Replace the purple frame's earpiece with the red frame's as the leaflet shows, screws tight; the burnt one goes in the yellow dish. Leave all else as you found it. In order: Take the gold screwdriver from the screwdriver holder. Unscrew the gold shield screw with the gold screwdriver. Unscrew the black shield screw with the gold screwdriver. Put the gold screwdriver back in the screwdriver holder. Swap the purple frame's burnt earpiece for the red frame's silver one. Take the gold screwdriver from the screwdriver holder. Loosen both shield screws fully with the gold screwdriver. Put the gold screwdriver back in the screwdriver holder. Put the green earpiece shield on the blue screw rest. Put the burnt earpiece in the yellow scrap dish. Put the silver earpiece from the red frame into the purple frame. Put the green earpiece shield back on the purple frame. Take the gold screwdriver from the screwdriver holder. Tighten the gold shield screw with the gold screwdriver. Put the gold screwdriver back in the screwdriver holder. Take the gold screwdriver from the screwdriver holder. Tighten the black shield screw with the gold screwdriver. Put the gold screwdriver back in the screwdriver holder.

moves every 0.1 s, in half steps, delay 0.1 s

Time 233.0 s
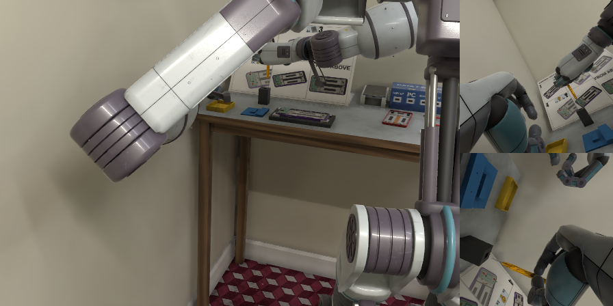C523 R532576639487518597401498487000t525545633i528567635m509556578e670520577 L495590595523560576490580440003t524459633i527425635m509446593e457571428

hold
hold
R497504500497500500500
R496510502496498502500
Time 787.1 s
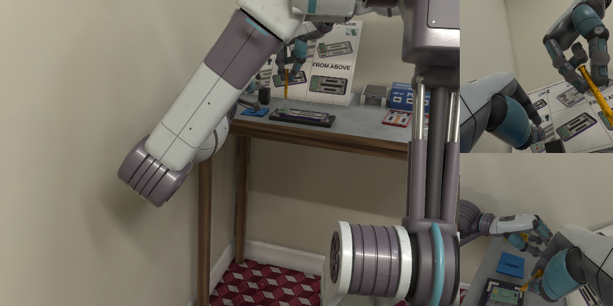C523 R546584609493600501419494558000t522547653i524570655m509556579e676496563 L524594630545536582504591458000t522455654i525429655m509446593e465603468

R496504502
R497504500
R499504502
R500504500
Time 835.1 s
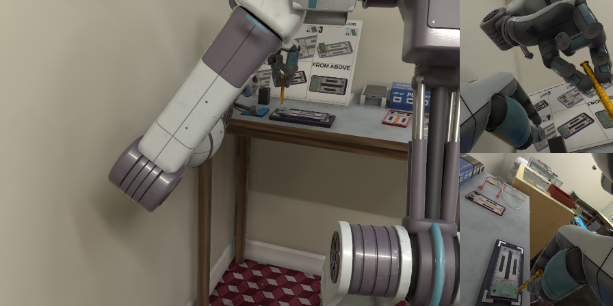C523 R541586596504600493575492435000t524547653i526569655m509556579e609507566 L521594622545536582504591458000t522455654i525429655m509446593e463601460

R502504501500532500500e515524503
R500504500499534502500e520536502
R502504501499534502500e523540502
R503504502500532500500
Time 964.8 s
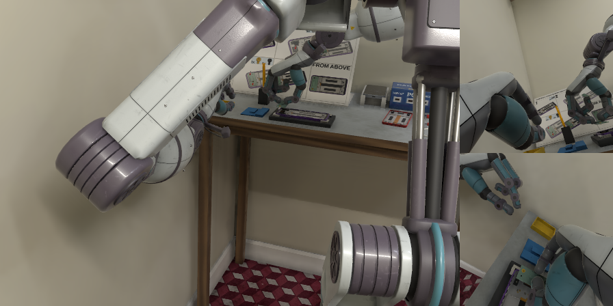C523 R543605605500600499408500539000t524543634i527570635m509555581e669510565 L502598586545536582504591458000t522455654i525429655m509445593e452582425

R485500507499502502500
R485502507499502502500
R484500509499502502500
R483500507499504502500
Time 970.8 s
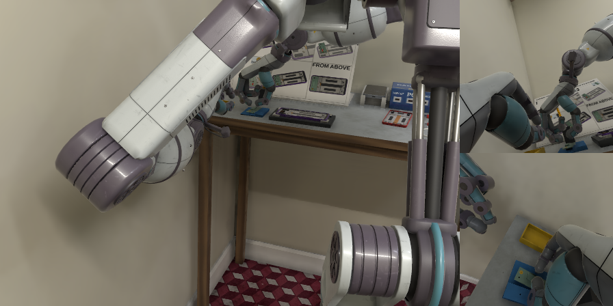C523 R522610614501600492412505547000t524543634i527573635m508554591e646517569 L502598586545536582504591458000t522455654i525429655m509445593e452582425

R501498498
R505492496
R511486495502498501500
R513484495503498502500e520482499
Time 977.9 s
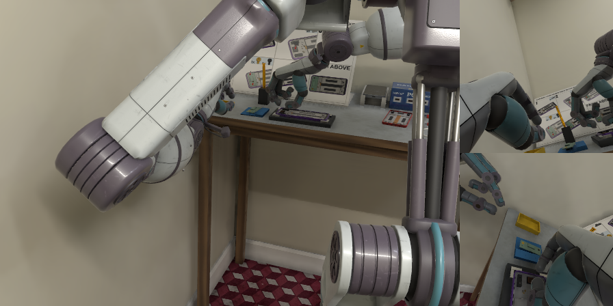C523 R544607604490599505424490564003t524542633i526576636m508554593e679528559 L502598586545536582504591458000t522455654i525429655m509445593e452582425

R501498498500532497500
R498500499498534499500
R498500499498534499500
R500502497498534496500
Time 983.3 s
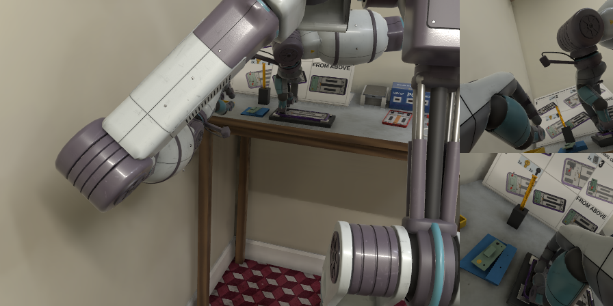C523 R545611603500600501538499593000t524550632i527570635m508554591e648539564 L502598586545536582504591458000t522455654i525429655m509445593e452582425

Rm500500496
Rm500500496
Rm500500496
Rm500500496
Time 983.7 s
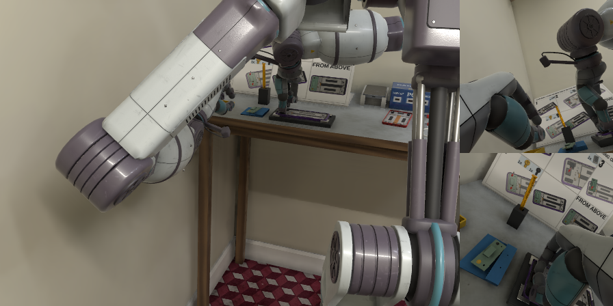C523 R545611603500600501538499593000t524550632i527570635m508554586e648539564 L502598586545536582504591458000t522455654i525429655m509445593e452582425

Rm500501497
Rm500501498
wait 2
R498502496
R498500496t500498500i500499499m500500503
Rt500494501i500502500m500500507
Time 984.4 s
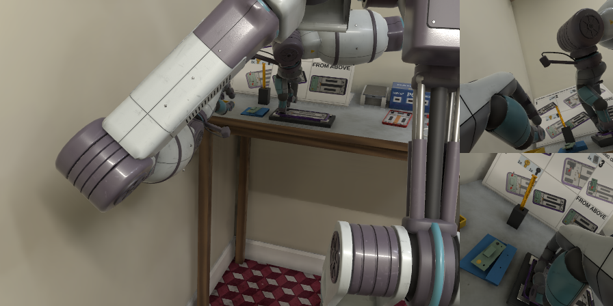C523 R545611603500600501538499593000t524550632i527570635m508555581e648539564 L502598586545536582504591458000t522455654i525429655m509445593e452582425

R498500496t500493501i500504500m500497507
Rt500494501i499505501m500500508
Rt500497501i499504501
Ri499502501m500501503
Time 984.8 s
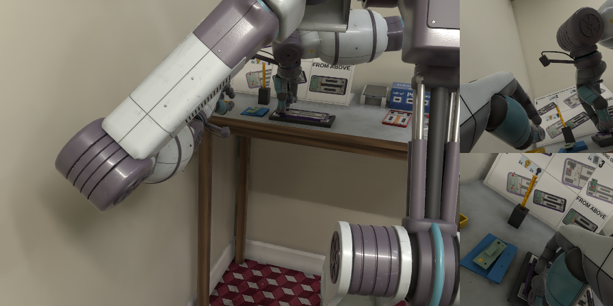C523 R544611602500600501538499593000t524544633i527573635m509553589e648539564 L502598586545536582504591458000t522455654i525429655m509445593e452582425

Ri500500501m500500502
R500502500m500500501
R500504500i500499500
R500506500
R500506500
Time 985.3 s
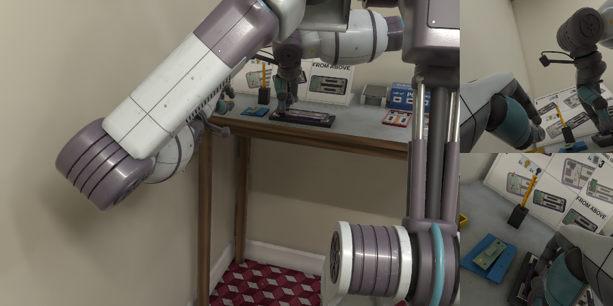C523 R545611602500600501538499593001t524543633i527574635m509554593e648539564 L502598586545536582504591458000t522455654i525429655m509445593e452582425

hold
hold
R500504500501500498500
R500504500504500498500i500501500
R502504501507500497500
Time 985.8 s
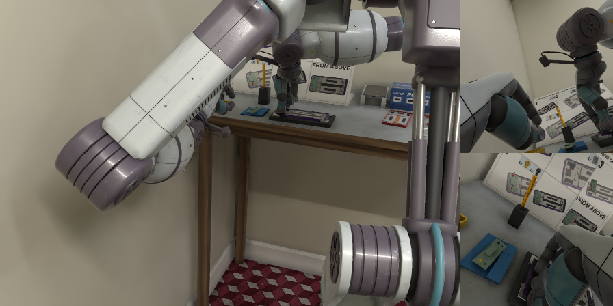C523 R545611602501600502538498593000t524543633i527573635m509554593e647539564 L502598586545536582504591458000t522455654i525429655m509445593e452582425

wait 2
Rt500499501
Rt500502501i500497501
Rt500504501i500496501
Rt500499500i501495500
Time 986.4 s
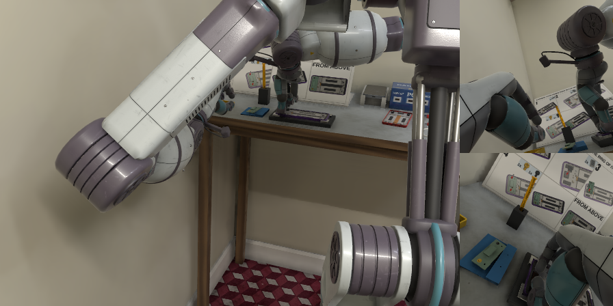C523 R545611602501600504538496593000t524543633i527573635m509554593e647538564 L502598586545536582504591458000t522455654i525429655m509445593e452582425

Rt500501499i500498498m500500499
Rm500500497
Rm500500496
Rm500500496
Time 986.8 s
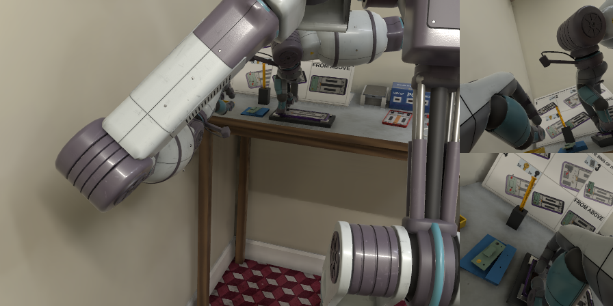C523 R545611602501600504538496593000t524543633i527572636m509554592e647538564 L502598586545536582504591458000t522455654i525429655m509445593e452582425

Rm500500497
hold
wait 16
R499502502
hold
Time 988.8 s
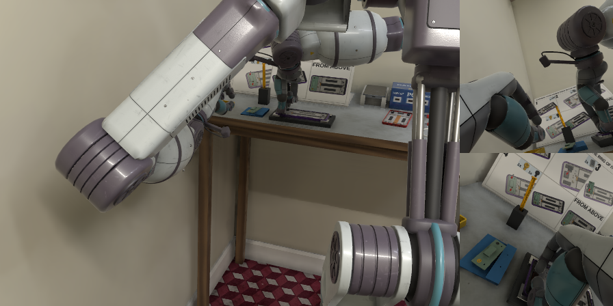C523 R545611602501600504538496593000t524543633i527573636m509554587e647538564 L502598586545536582504591458000t522455654i525429655m509445593e452582425

R499500502
hold
R500498500m500500499
R500498500
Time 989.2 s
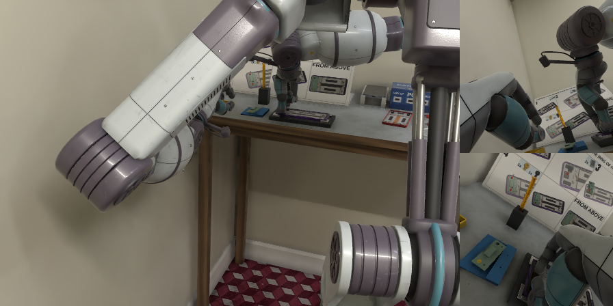C523 R545611603501600504538496593000t524543633i527571635m509554587e647538564 L502598586545536582504591458000t522455654i525429655m509445593e452582425

hold
hold
hold
hold
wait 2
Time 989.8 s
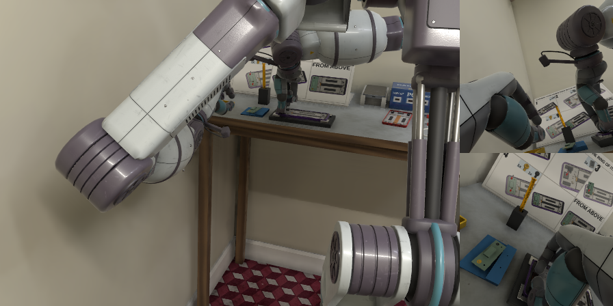C523 R545610603501600504538496593000t524543633i527571635m509554587e647538564 L502598586545536582504591458000t522455654i525429655m509445593e452582425

hold
hold
hold
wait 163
R500498500
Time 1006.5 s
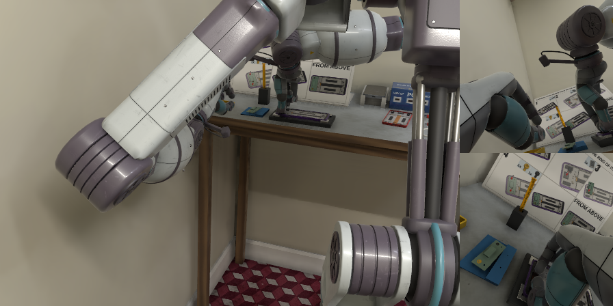C523 R545610603501600504538496593000t524543633i527571635m509554587e647538564 L502598586545536582504591458000t522455654i525429655m509445593e452582425

R500496500
hold
R500498500t500501500
hold
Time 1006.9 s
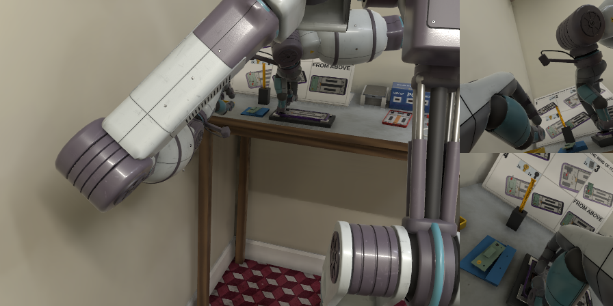C523 R545610602501600504538496593000t524544633i527571635m509554587e647538564 L502598586545536582504591458000t522455654i525429655m509445593e452582425

Ri500499500
Rt500501500
hold
Rt500502499
hold
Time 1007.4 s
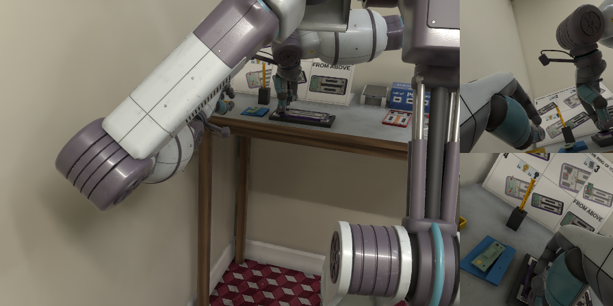C523 R545610602501600504538496593000t524544633i527570635m509554586e647538564 L502598586545536582504591458000t522455654i525429655m509445593e452582425

hold
R500502500t500501500
R500504500
R500504500
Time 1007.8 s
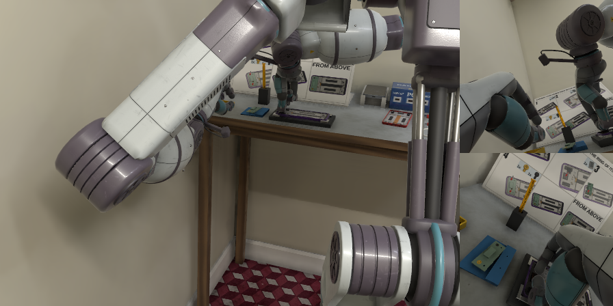C523 R545610602501600504538496593000t524545633i527570635m509554586e647538564 L502598586545536582504591458000t522455654i525429655m509445593e452582425

R502504501
Rt500501500m500500502
Rt500499500i500502501m500500503
Rt500499500i499503501m500500506
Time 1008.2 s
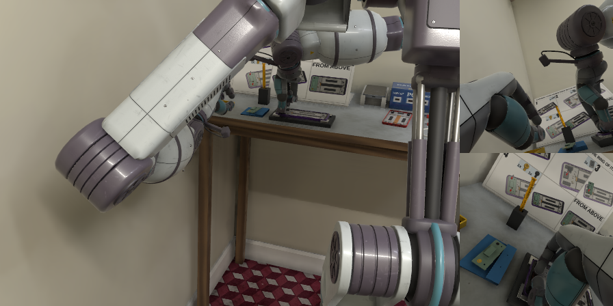C523 R545610602501600504538496593000t524544633i527570635m509554587e647538564 L502598586545536582504591458000t522455654i525429655m509445593e452582425

Rt500499500m500500504
Rt500499500i500502500m500500503
hold
R498500499504500498500e493490503
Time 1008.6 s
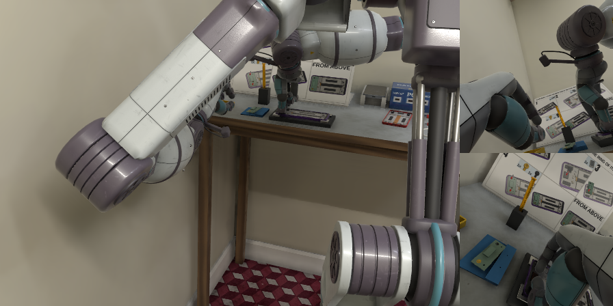C523 R545610602501600504538496593000t524543633i527573636m509554592e647538564 L502598586545536582504591458000t522455654i525429655m509445593e452582425

R498500499507500497500e491480506
R497502498507500497500e490476508
R498502499506500499500e490478508
R501504498
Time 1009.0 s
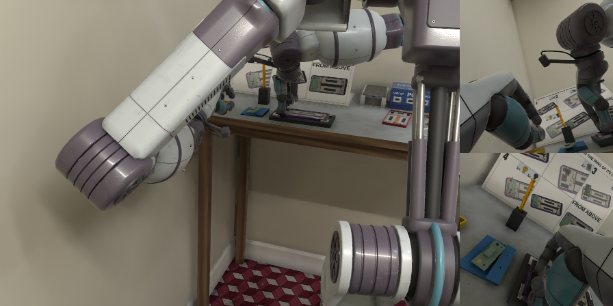C523 R545610602503600508538492592000t524543633i527574635m509554593e646535565 L502598586545536582504591458000t522455654i525429655m509445593e452582425

hold
R502506501
hold
hold
R502504501498500499500
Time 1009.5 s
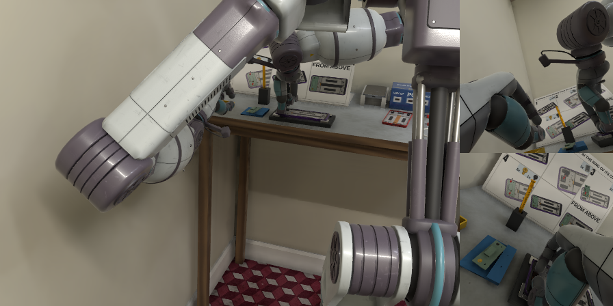C523 R545611602502600509537491592000t524544632i527574635m509554593e645533566 L502598586545536582504591458000t522455654i525429655m509445593e452582425

R502504501496500499500t501498502
hold
Rt500497502
R500504500t500497502
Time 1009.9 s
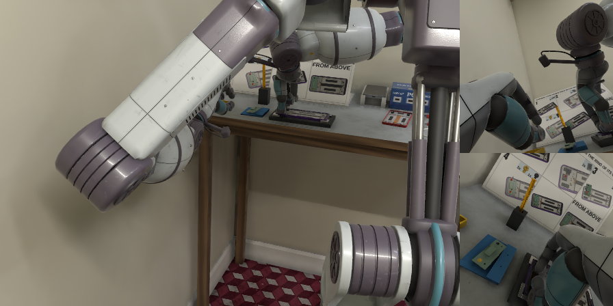C523 R545611602502600507537493592000t525544633i527574635m509554593e645533566 L502598586545536582504591458000t522455654i525429655m509445593e452582425

Rt500502501i500497500
Rt499504501i500495500
Rt500504501
Rt500504500i500501500
Rt500504500
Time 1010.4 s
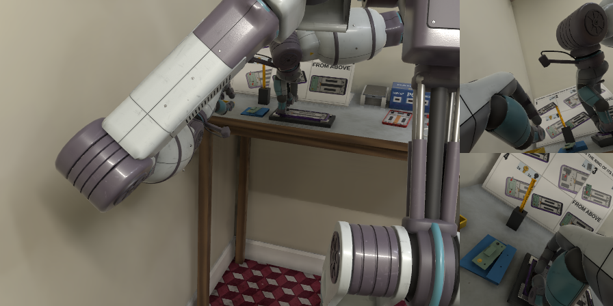C523 R545611602502600507537492592000t524547633i527571636m509554593e645533566 L502598586545536582504591458000t522455654i525429655m509445593e452582425

hold
Rt500499499i500498499
Ri500497499m500500497
Rt500499500
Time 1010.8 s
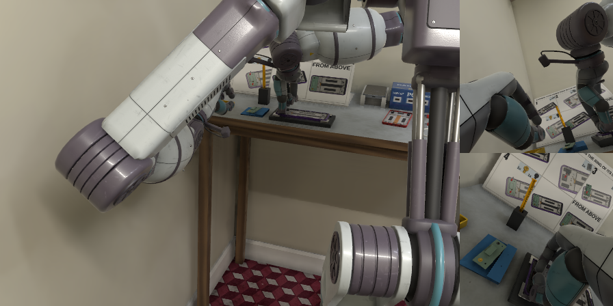C523 R545611602503600507537492592000t524550633i527573635m509554593e645533566 L502598586545536582504591458000t522455654i525429655m509445593e452582425

Rm500500496
Ri500498500m500500497
hold
Rm500500498
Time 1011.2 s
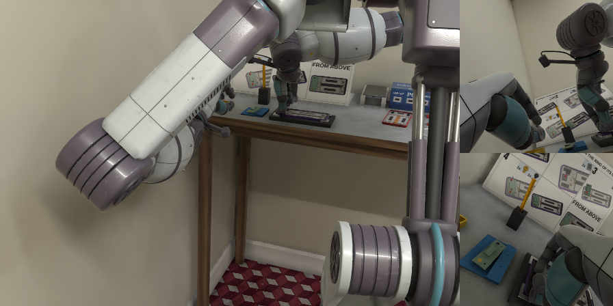C523 R545611602503600507537492592000t524549632i527571635m509554588e645533566 L502598586545536582504591458000t522455654i525429655m509445593e452582425

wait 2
R500502500t500499500m500500501
R498500499503500500500t500497500i500501500m500500503
Rt500494500i500502500m500499504
Rt500494501i499503500m500499504
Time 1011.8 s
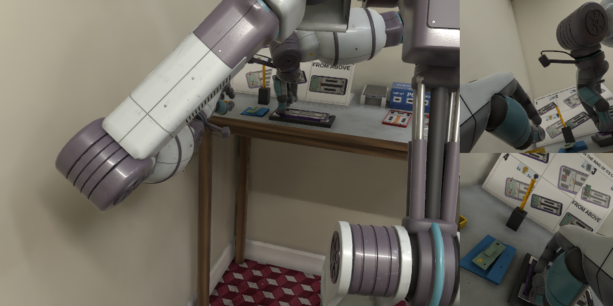C523 R544611602503600508537491592000t524547633i527572635m509554589e645533566 L502598586545536582504591458000t522455654i525429655m509445593e452582425

R502500501m500500503
Rt500497501i500501500
Rm500501501
hold
Rt500498501
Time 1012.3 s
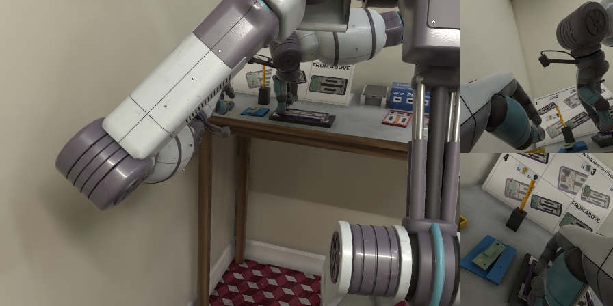C523 R545610602503600508537491592001t524543633i527574635m509554592e645533566 L502598586545536582504591458000t522455654i525429655m509445593e452582425

R500502500
R500504500501500498500t500498501
R501506498
Rt500497501
R500506500t500497502
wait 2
R500502497
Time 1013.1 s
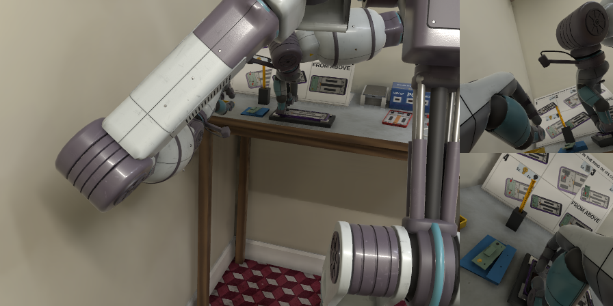C523 R545611602503600509537491592001t524543632i527574635m509554592e645533566 L502598586545536582504591458000t522455654i525429655m509445593e452582425

R500500497t499497503
hold
R498502499t499497502
R498504499
R498506499
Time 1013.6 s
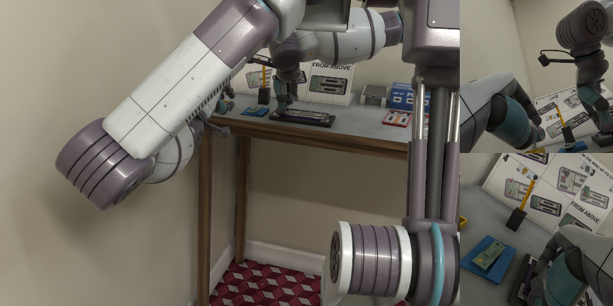C523 R544610602503600509538491592001t524543633i527574635m509554592e645533566 L502598586545536582504591458000t522455654i525429655m509445593e452582425

hold
R498508499t500496502
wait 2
R500504500499500502500
R502500501496500502500
R500500503494500501500
R500502503494500501500
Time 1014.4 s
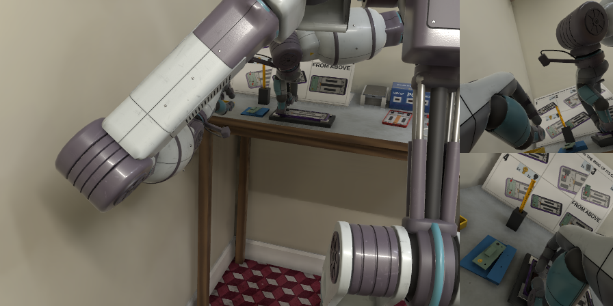C523 R545610602502600507538492592001t524542634i527574635m509554592e645533566 L502598586545536582504591458000t522455654i525429655m509445593e452582425

R500504500493500503500
R500504500
R500506500
R498508499t501498500
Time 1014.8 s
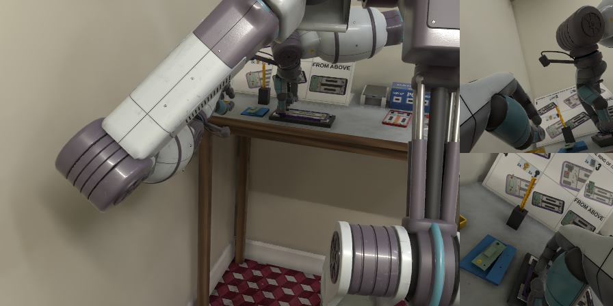C523 R545610602501600503538497593003t524541634i527574635m509554592e646533566 L502598586545536582504591458000t522455654i525429655m509445593e452582425

hold
Rt501499500
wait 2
Rt500503501i500497501
Rt500505500i500496500
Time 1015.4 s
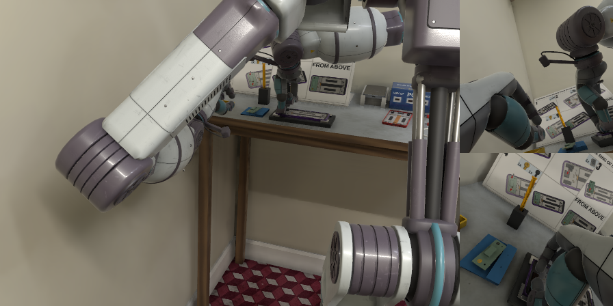C523 R545611602501600503538497593003t524541633i527574635m509554592e646533566 L502598586545536582504591458000t522455654i525429655m509445593e452582425

Ri500496500
Rt500500499i500499500
Rt500501499i500498499m500500498
Rm500500497
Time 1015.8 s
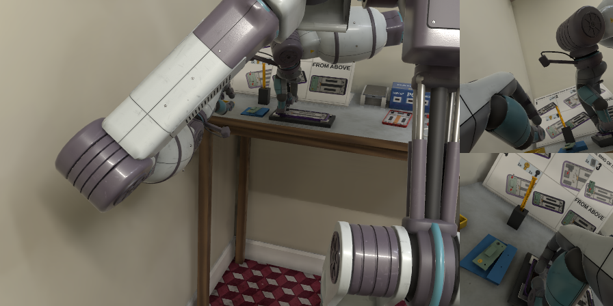C523 R544611602501600503538497593000t524543633i527572636m509554592e646533566 L502598586545536582504591458000t522455654i525429655m509445593e452582425

Rm500500496
Rm500500497
hold
hold
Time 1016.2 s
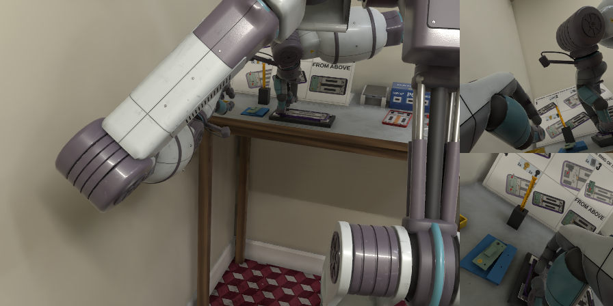C523 R545611602501600503538497593000t524543633i527572635m509554588e646533566 L502598586545536582504591458000t522455654i525429655m509445593e452582425

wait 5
R500504500
hold
R500502500
hold
hold
hold
R500500500
hold
Rt501502499m500500499
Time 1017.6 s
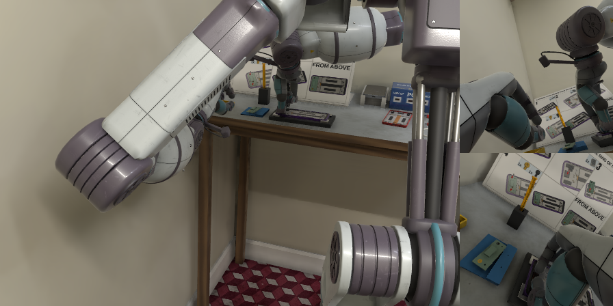C523 R545611602501600503538497593000t524543633i527571635m509554588e646533566 L502598586545536582504591458000t522455654i525429655m509445593e452582425

hold
hold
hold
hold
